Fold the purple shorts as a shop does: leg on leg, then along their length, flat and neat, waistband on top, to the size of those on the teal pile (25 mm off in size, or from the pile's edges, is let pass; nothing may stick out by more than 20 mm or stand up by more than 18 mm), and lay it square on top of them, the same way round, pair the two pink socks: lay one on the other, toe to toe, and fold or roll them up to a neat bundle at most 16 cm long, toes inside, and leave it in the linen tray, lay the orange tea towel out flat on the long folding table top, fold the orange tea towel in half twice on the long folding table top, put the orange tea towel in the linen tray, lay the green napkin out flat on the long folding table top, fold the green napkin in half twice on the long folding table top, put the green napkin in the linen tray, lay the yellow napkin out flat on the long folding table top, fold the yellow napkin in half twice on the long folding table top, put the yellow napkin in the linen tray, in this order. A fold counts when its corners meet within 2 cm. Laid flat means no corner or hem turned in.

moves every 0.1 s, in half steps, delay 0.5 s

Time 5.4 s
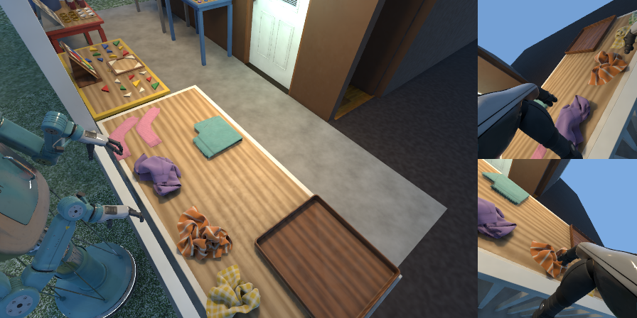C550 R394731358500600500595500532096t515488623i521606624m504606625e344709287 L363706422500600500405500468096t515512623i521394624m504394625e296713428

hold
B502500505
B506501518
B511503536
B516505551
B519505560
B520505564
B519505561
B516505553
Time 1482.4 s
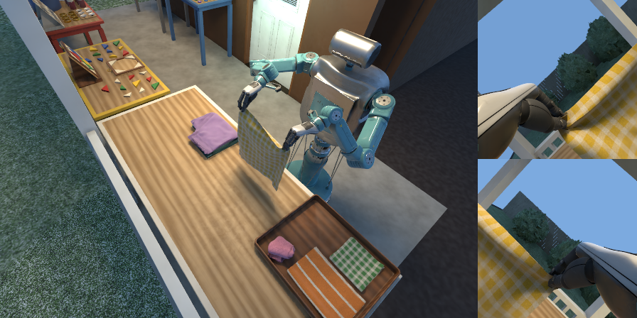C550 R510690486463585463438448441000t514542626i522552626m504547625e534693584 L556690426455585475574552543000t514459625i520449626m504450625e645713430

hold
hold
hold
hold
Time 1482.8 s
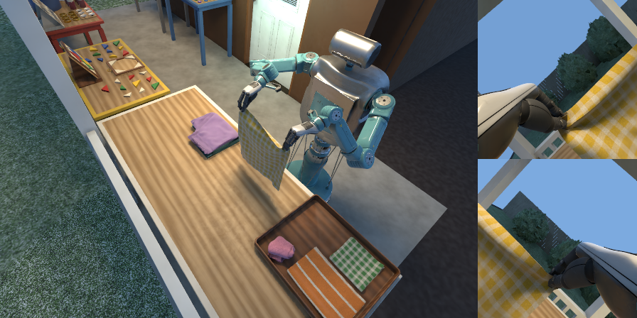C550 R510690486463585463438448441000t514542626i522552626m504547625e534693584 L555690426455585475574552543000t514459625i520449626m504450625e645712430

hold
hold
hold
hold
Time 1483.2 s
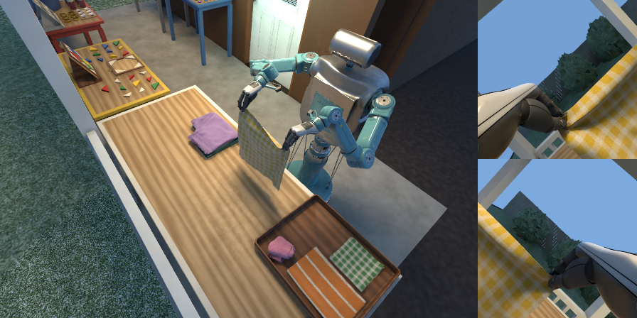C550 R510690486463585463438448441000t514542626i522552626m504547625e534693584 L555690425455585475574552543000t514459625i520449626m504450625e645712430

B506501500
B519501500
R495502496502500501500 B532502500
B535502501
B526501501
hold
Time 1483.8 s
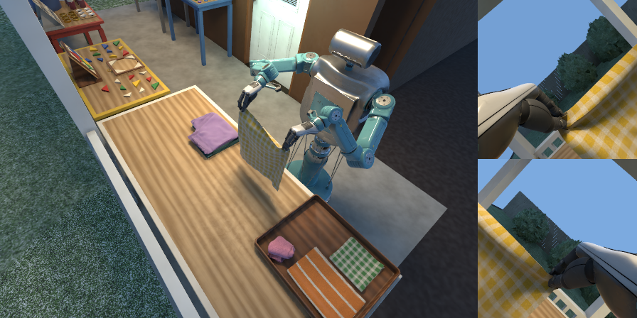C550 R510690486463585463438448441000t514542626i522552626m504547625e533693583 L555690425455585475574552543000t514459625i520449626m504450625e644712430

hold
hold
hold
hold
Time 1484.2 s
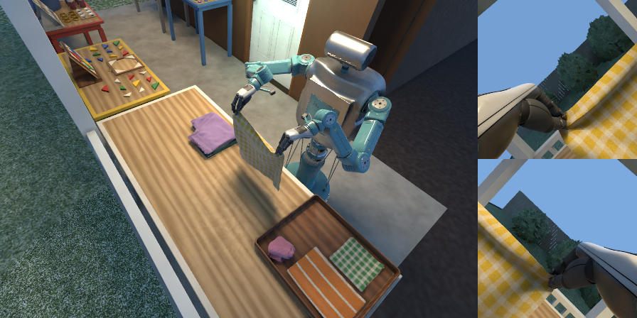C550 R500691477463586464439448440000t514542626i522552626m504547625e523693575 L545691416455586475574552543000t514458625i520449626m504450625e635712421

hold
hold
hold
hold
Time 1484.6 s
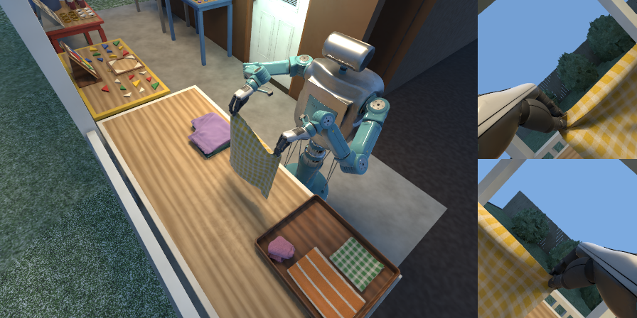C550 R500690477462585464439448440000t514542626i522552626m504547625e523693575 L545690417454585475574552543000t514458625i520449626m504450625e635712421

hold
hold
hold
hold
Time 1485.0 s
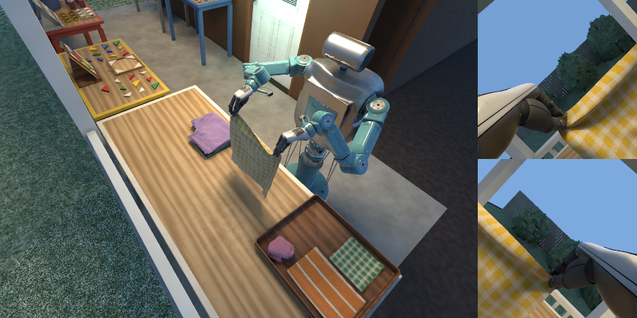C550 R500690477463585464439448440000t514542626i522552626m504547625e523693575 L545690417455585475574552543000t514458625i520449626m504450625e635712421

hold
hold
hold
hold
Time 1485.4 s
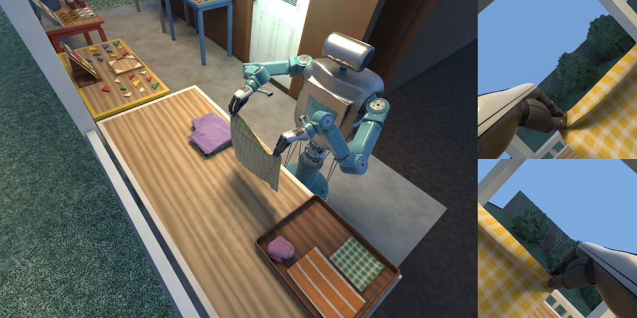C550 R500690477463585464439448440000t514542626i522552626m504547625e523693575 L545690417455585475574552543000t514458625i520449626m504450625e635712421

hold
hold
hold
hold
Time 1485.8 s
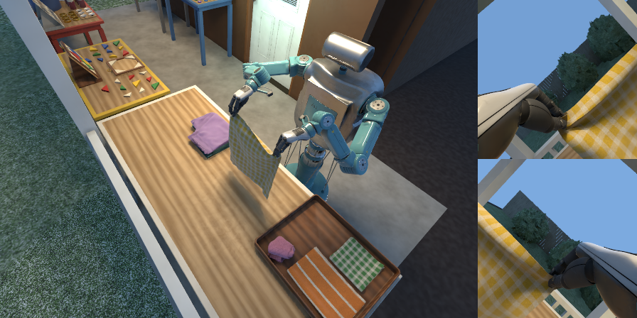C550 R500690477463585464439448440000t514542626i522552626m504547625e523693575 L545690416455585475574552543000t514458625i520449626m504450625e635712421

hold
hold
hold
hold
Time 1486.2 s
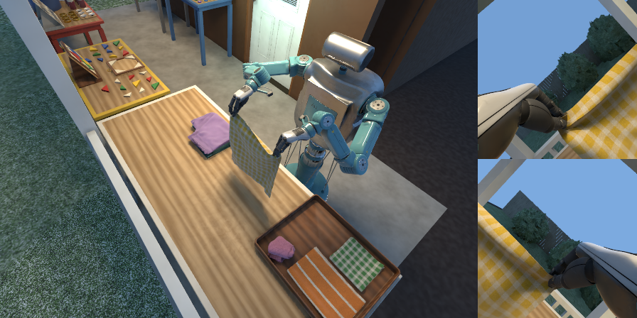C550 R500690477463585464439448440000t514542626i522552626m504547625e523693575 L545690416455585475574552543000t514458625i520449626m504450625e635712421

hold
hold
hold
hold
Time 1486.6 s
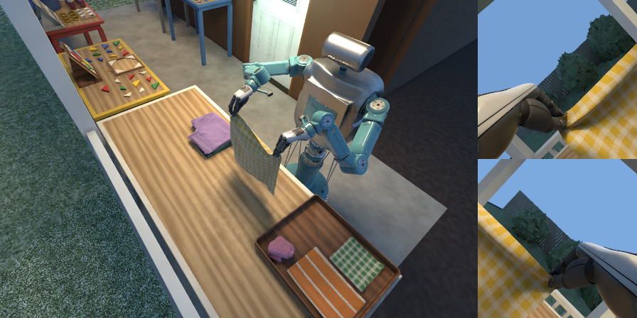C550 R500690477463585464439448440000t514542626i522552626m504547625e523693575 L545690416455585475574552543000t514458625i520449626m504450625e635712421

hold
hold
hold
hold
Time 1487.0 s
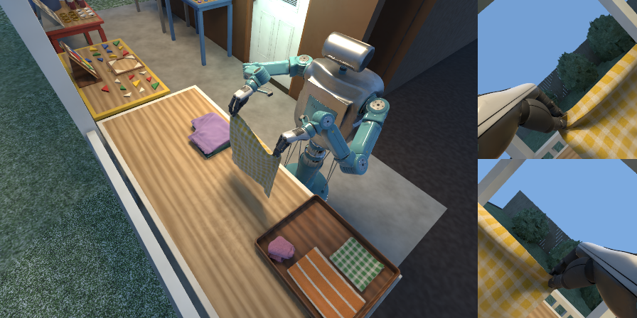C550 R500690477463585464439448440000t514542626i522552626m504547625e523693575 L545690416455585475574552543000t514458625i520449626m504450625e635712421

hold
hold
hold
hold
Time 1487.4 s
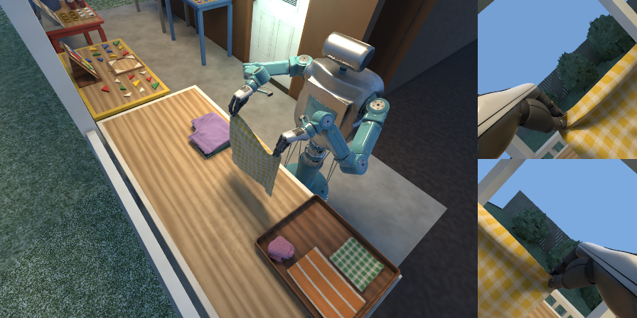C550 R500690477463585464439448440000t514542626i522552626m504547625e523693575 L545690416455585475574552543000t514458625i520449626m504450625e635712421

R490502493498500503500 L489504492499500502500
R476506485496498505500 L476510485496502505500
R462512477492498507500 L462516477496502509500
R455516473491498508500 L454520471493502512500
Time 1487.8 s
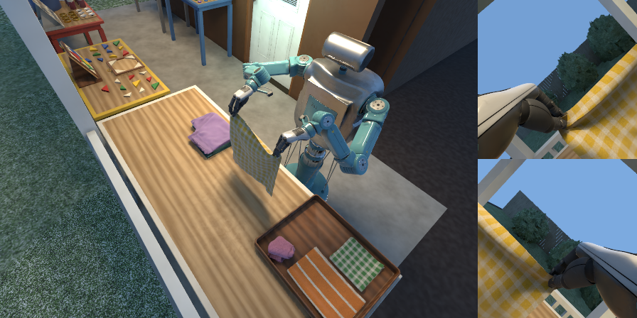C550 R500690477463585464439448440000t514542626i522552626m504547625e523693575 L545690416455585475574552543000t514458625i520449626m504450625e635712421

R452520471490498510500 L454524468493502512500
R452522471490498510500 L457526467493504512500
R454522471490498510500 L458526466493504512500
R456524472490498510500 L458526466493504512500
